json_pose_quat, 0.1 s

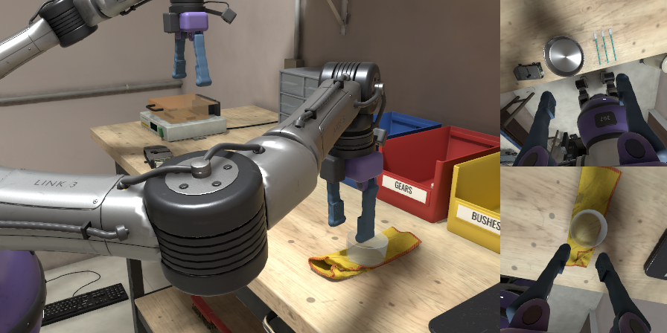R 586 -359 75, 10 0 -99, 0 -100 0, 44. L 512 33 253, 0 0 -100, 0 -100 0, 100. Camera 133 -799 391, 50 80 -34, 85 -53 -1
{"right": {"position": [0.586, -0.359, 0.075], "rotation": [0.001, 0.999, 0.002, 0.051], "gripper": 0.044}, "left": {"position": [0.512, 0.033, 0.253], "rotation": [0.000, 1.000, 0.000, 0.000], "gripper": 0.100}}

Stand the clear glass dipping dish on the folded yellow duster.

{"right": {"position": [0.558, -0.360, 0.063], "rotation": [-0.001, 1.000, 0.009, 0.016], "gripper": 0.020}, "left": {"position": [0.513, 0.033, 0.253]}}
